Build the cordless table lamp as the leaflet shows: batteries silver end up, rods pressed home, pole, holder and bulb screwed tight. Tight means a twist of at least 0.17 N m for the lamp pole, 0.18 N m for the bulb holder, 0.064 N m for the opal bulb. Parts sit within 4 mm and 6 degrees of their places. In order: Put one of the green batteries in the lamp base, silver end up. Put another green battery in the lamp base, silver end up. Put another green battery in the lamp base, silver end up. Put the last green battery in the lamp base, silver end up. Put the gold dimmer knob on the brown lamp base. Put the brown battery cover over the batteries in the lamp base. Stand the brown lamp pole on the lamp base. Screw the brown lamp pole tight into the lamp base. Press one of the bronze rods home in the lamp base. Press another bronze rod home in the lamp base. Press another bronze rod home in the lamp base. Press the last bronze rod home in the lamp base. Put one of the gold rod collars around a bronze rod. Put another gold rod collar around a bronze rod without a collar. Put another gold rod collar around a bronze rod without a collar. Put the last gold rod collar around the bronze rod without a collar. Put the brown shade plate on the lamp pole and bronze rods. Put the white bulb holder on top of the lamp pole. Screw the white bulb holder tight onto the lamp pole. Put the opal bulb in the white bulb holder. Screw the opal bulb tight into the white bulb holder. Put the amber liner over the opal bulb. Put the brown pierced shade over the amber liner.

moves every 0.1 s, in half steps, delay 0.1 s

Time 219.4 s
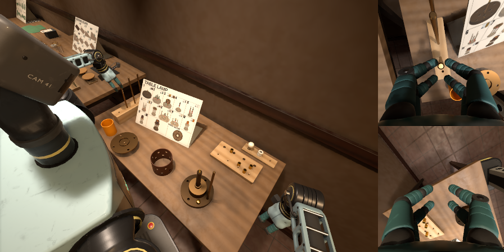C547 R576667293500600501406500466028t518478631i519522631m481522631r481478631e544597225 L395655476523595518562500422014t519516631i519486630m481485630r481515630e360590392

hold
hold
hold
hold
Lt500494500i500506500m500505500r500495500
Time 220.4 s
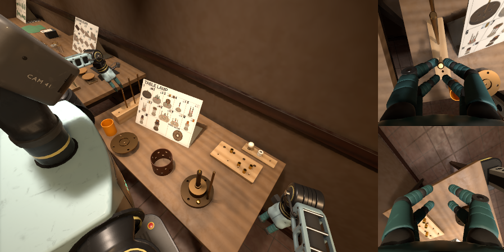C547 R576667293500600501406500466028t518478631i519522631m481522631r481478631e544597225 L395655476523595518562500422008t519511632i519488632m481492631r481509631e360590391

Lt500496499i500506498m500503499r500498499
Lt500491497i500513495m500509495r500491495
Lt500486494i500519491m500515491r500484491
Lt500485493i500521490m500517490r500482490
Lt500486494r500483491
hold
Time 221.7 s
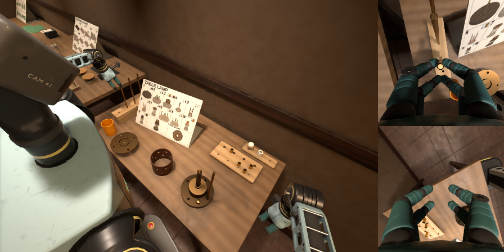C547 R576667293500600500406500466028t518478631i519522631m481522631r481478631e544597225 L394654477523595518562500422004t519509631i519489631m481495630r481506630e360590391

L501428496e497502495
L501410494
L501392494
L502382492
L507376487
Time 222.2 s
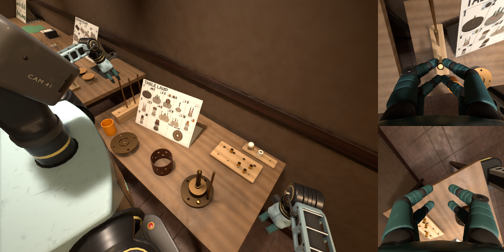C547 R576667293500600500406500466028t518478631i519522631m481522631r481478631e544597225 L395639476523595519562500422004t519509631i519489631m481495630r481506630e359590390

L516378479
L527386468e508494508
L536396456e508502508
L548414442e500502500
L558432428e495500495
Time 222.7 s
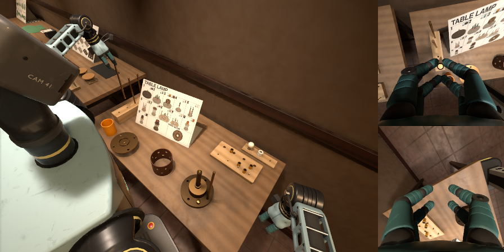C547 R576667293500600500406500466028t518478631i519522631m481522631r481478631e544597225 L399612471523595519562500422004t519509631i519489631m481495630r481506630e360588392

L571452415e492504490
L582468405
L590480399
L592490391
L594496390
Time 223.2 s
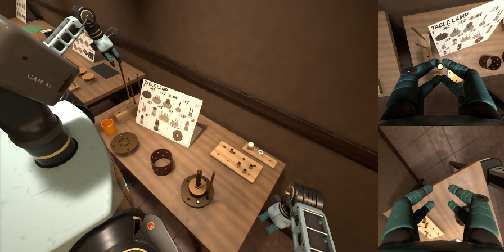C547 R576667293500600500406500466028t518478631i519522631m481522631r481478631e544597225 L415604452523595520563501422004t519509631i519489631m481495630r481506630e358589389

L596500390e506502508
L596500390e516498519
L596500392e520494526
L594500390e529488532
L592500389
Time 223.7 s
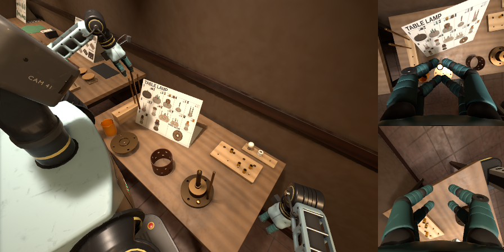C547 R576667293500600501406500466028t518478631i519522631m481522631r481478631e544597225 L435604429523595520563501422003t519509631i519489631m481495630r481506630e361588392

L591498387
L587496386i500522489
L585496386
L581494385
L578496382
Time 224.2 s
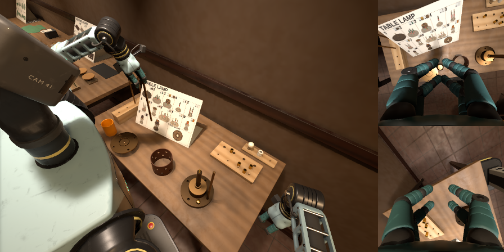C547 R576667293500600500406500466028t518478631i519522631m481522631r481478631e544597225 L454604406523595520563501422003t519509631i519489631m481495630r481506630e375582403

L576500379
L576502379e631454546
L579502378e646446533
L577500377e654444519
L574500374e659442501
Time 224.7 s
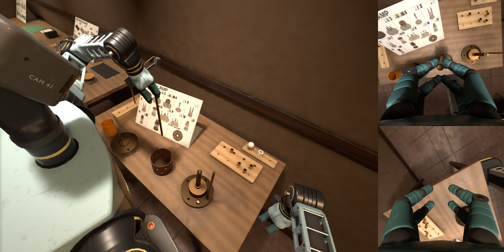C547 R576667293500600500406500466028t518478631i519522631m481522631r481478631e544597225 L470604380523595520562501422003t519509631i519490631m481495630r481506630e403572412

L569498375e657444483
L567498375e653446465
L569502377
L568508379
L567520385
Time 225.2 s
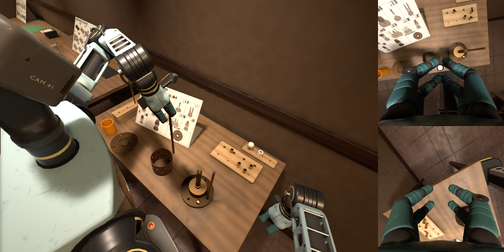C547 R577667293500600501406500466028t518478631i519522631m481522631r481478631e544597225 L484604357522595520562501422003t519509631i519490631m481495630r481506630e430562407

L561530392
L552546404
L543562414
L532580432
L524596446
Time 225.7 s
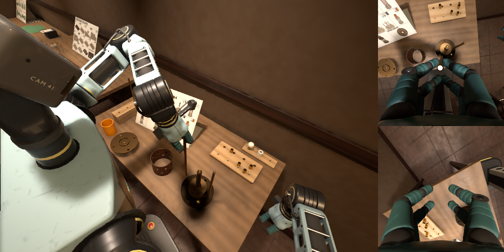C547 R577667293500600501406500466028t518478631i519522631m481522631r481478631e544597225 L497611334522596519562501422003t519509631i519490631m481495630r481506630e454559392

L515606465
L508610477
L503604488
L500596494
L499580498
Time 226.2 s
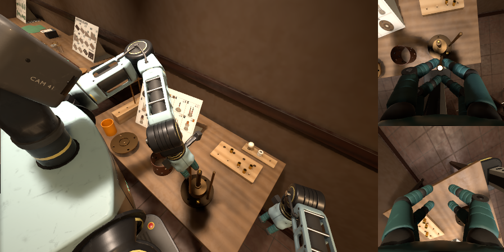C547 R577667293500600501406500466028t518478631i519522631m481522631r481478631e544597225 L501633327523595519562501422003t519509631i519490631m481495630r481506630e464567385

L499566498
L498548500e508514494
L496534499e505510495
L496520501
L496510501
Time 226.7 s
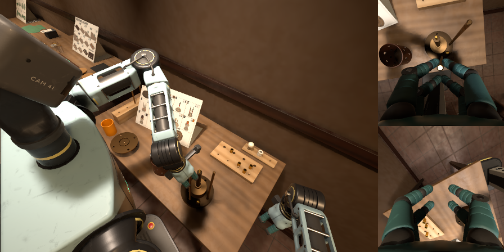C547 R577667293500600501406500466028t518478631i519522631m481522631r481478631e544597225 L502647326523596519562500422003t519509631i519490631m481495630r481506630e467573384

L496504501
hold
hold
hold
hold
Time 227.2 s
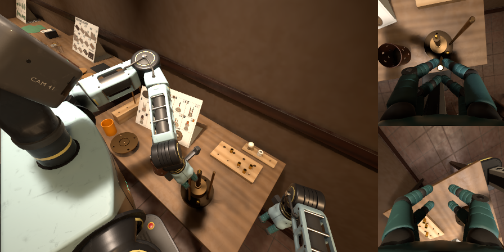C547 R577667293500600501406500466028t518478631i519522631m481522631r481478631e544597225 L501649326523595519562500422003t519509631i519490631m481495630r481506630e467574384

hold
L495498503
hold
hold
hold
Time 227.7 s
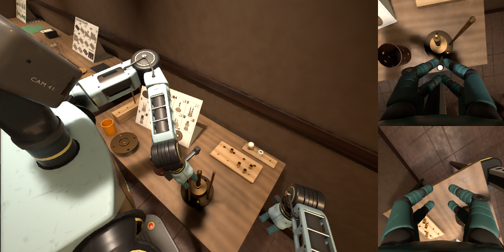C547 R577667293499600501406500466028t518478631i519522631m481522631r481478631e544597225 L501649326523596519562500422003t519509631i519490631m481495630r481506630e467574384

hold
hold
hold
hold
L496500501
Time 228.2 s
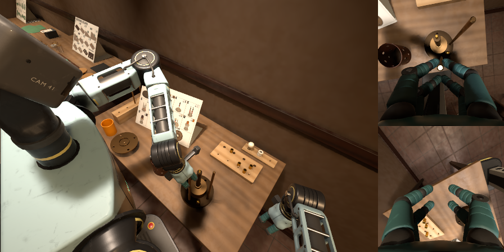C547 R577667293499600501406500466028t518478631i519522631m481522631r481478631e544597225 L501649326523596519562500422003t519509631i519490631m481495630r481506630e467574384

L494502500
L493504502
L493506502
L493506502
L493506502
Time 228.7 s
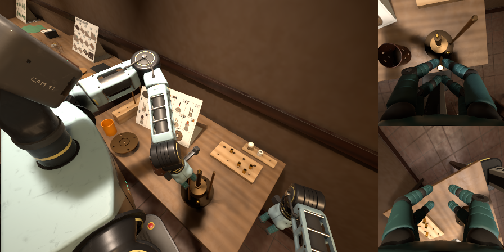C547 R577667293499600501406500466028t518478631i519522631m481522631r481478631e544597225 L501650327523596519562500422003t519509631i519490631m481495630r481506630e467574384

L493508502
L495510503
L496512501
L496514499
L496498501
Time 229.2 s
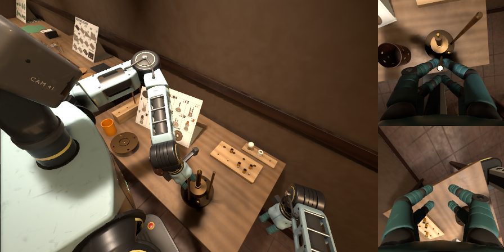C547 R576667293500600501406500466028t518478631i519522631m481522631r481478631e544597225 L500651327524595519562500422003t519509631i519490631m481495630r481506630e467575384

Lt499489495
hold
hold
hold
hold
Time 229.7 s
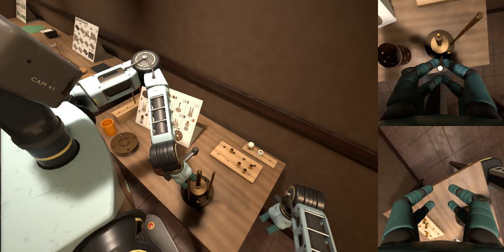C547 R577667293499600501406500466028t518478631i519522631m481522631r481478631e544597225 L500651327523595519562500422003t518509631i519490631m481495630r481506630e466575385

L494496500
L494494500
L496494501
hold
hold
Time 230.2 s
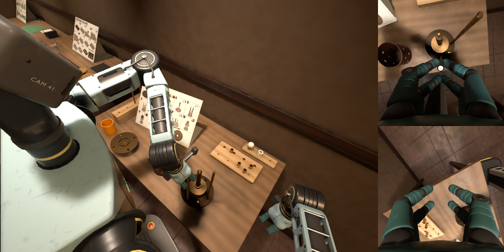C547 R577667293499600501406500466028t518478631i519522631m481522631r481478631e544597225 L500651327523595519562500422003t518509631i519490631m481495630r481506630e466574385

hold
hold
hold
hold
hold
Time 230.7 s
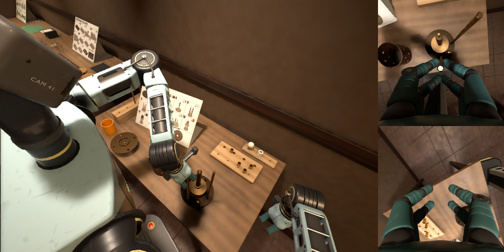C547 R577667293500600501406500466028t518478631i519522631m481522631r481478631e544597225 L500650327523595519562500422003t518509631i519490631m481495630r481506630e466574385

hold
hold
hold
L498500500
hold
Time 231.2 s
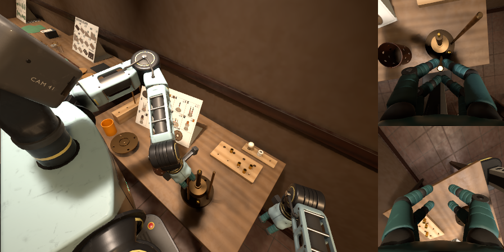C547 R577667293499600501406500466028t518478631i519522631m481522631r481478631e544597225 L500650327523595519562500422003t518509631i519490631m481495630r481506630e466574385

L498502500
L496506499t501488495i499521489
L496510499i499521489
L496512499i499521489
L500512500502500500500i499521489
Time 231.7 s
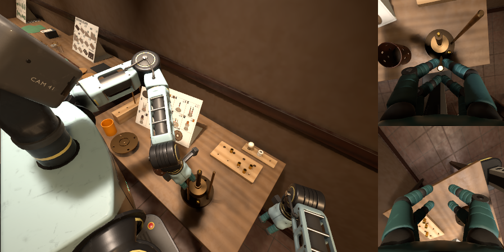C547 R577667293500600501406500466028t518478631i519522631m481522631r481478631e544597225 L500652327523596519562500422003t519509631i519490631m481495630r481506630e467575385

L502512500i499521489
L502512500500500502500i499521489
L502512500500500502500i499521489
L500510500i499521489
L500510500i499521489
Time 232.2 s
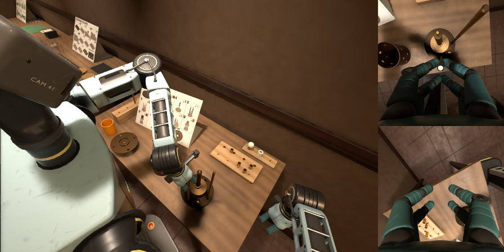C547 R577667293500600501406500466028t518478631i519522631m481522631r481478631e544597225 L501655327522596519562501422003t519509631i519490631m481495630r481506630e468577384

L496498499i499521489
L494496499i499521489
Li499521489
hold
hold
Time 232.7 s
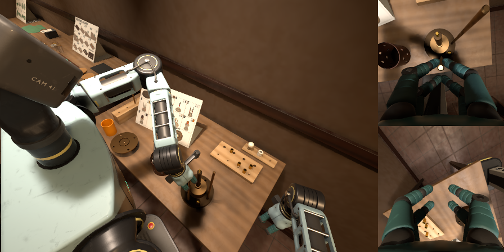C547 R577668293499600501406500466028t518478631i519522631m481522631r481478631e544597225 L501655327522596519562501422003t519509631i519490631m481495630r481506630e468577384

hold
Lt500489495i499518491m500514492r500486492
L494500499t500496498i500508497m500506497r500494497
Lt500501500i500499500m500499500r500501500
Lt500503500i500497500m500497500r500503500
Lt500504500i500495500m500496500r500504500
Lt499509499i500491499m500489500r500510500
Lt499508500i500493500m500489501
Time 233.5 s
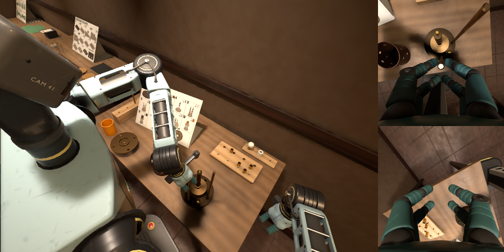C547 R577667293500600501406500466028t518478631i519522631m481522631r481478631e544597225 L501655327522596519562501422015t519515631i519485631m481490630r481512630e468577383

Lt500504500i500496500
L498498501r500504500
L496484501t500499500m500498500r500502501
L496464501
L496436499
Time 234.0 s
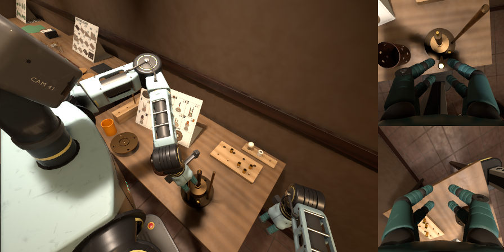C547 R577667293499600501406500466028t518478631i519522631m481522631r481478631e544597225 L500653327522596519562501422022t519519631i519481631m481481631r481519631e467576384

L496418501
L492418515497500503500
L483432533494500509500
L471472559486500515500
L463516581482500522500
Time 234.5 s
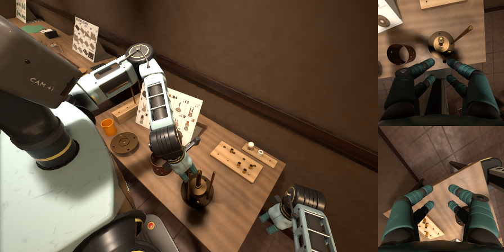C547 R577667293499600501406500466028t518478631i519522631m481522631r481478631e544597225 L498638331518597515562501422022t519519631i519481631m481481631r481519631e460570391

L457550594479500524500
L455560594479500526500
L461554579482500520500
L472540559488500515500
L482526537493500511500
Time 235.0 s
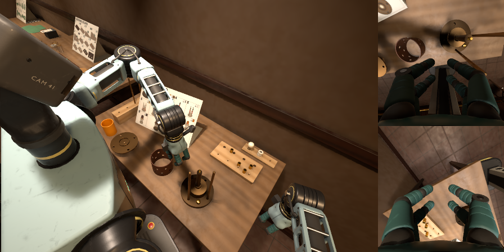C547 R577667293500600501406500466028t518478631i519522631m481522631r481478631e544597225 L491648348503600502562500421022t519519631i519481631m481481631r481519631e446578404

L491514518
hold
L497502503500498500500
hold
hold
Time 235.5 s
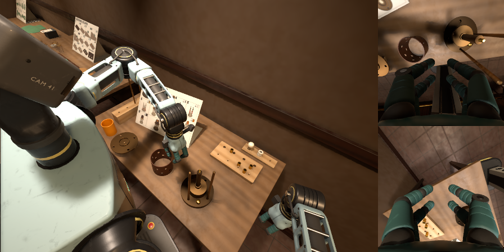C547 R577667293499600501406500466028t518478631i519522631m481522631r481478631e544597225 L490651352499600500562500422022t519519631i519481631m481481631r481519631e441580407

L498498500500500500500
L498498500
B502501500
B510503500
B523505499
B534508499
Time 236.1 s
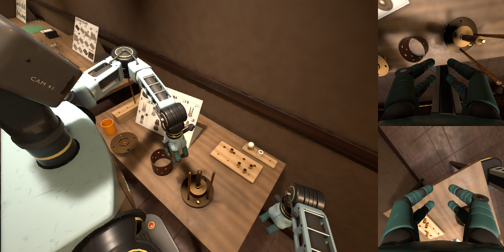C547 R577667294500600501406500466028t518478631i519522631m481522631r481478631e545597226 L490651352499600500562500422022t519519631i519481631m481481631r481519631e442580408

B542510499
B544511499
B541510499
B533509499
B522506499
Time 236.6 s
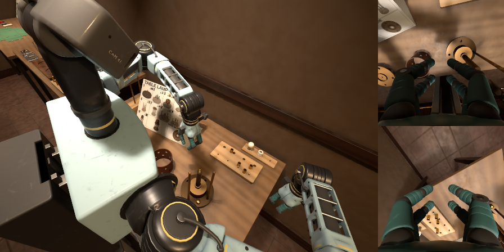C547 R593668312499600500406499466028t518478631i519522631m481522631r481478631e560597244 L507651371499600499562500421022t519519631i519481631m481481631r481519631e459580427

B509502500
hold
hold
hold
hold
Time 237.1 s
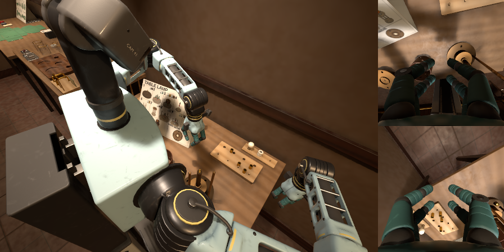C547 R594667314500600501406500466028t518478631i519522631m481522631r481478631e562597246 L508651372499600500562500421022t519519631i519481631m481481631r481519631e460580429

hold
hold
hold
L494498500t500499500i500501500m500501500r500499500
L483498518
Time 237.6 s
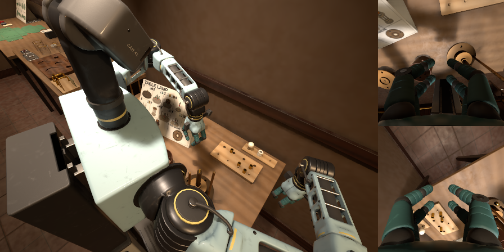C547 R595667314499600501406500466028t518478631i519522631m481522631r481478631e562597246 L508651373499600500562500421022t519519631i519481631m481481631r481519631e460580429

L469498542500500498500
L447498571503500497500
L427496593505500495500
L415494606506500493500
L412494610506500493500
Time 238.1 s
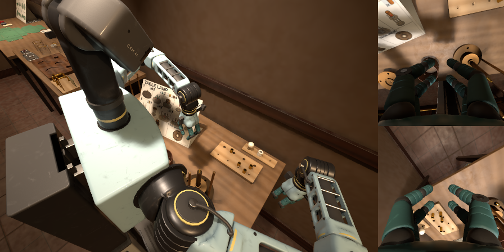C547 R595668314499600501406500466028t518478631i519522631m481522631r481478631e562597246 L501651384501600501562500421020t519518631i519482631m481482631r481518631e447581434

L412492612505500495500
L413492612507500496500
L413490612507500496500
L413490614507500496500
L413492612507500496500
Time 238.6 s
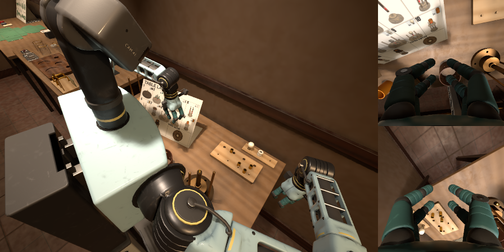C547 R595667314499600501406500466028t518478631i519522631m481522631r481478631e562597246 L482649410507600505562499421020t519518631i519482631m481482631r481518631e403585431

L413496612507500496500
L412496610507500496500e400530425
L408494609507498496500
L403492603505498495500
L400492600505500495500
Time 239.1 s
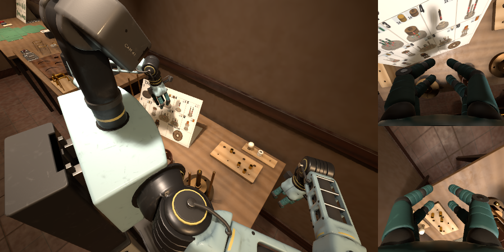C547 R595667314499600501406500466028t518478631i519522631m481522631r481478631e562597246 L464647435512599509562499422020t519518631i519482631m481482631r481518631e381591415

L397492597507500496500
L395494595507500496500e460520440
L392494592507500496500
L392494590507500496500
L390492590507500496500e482508466
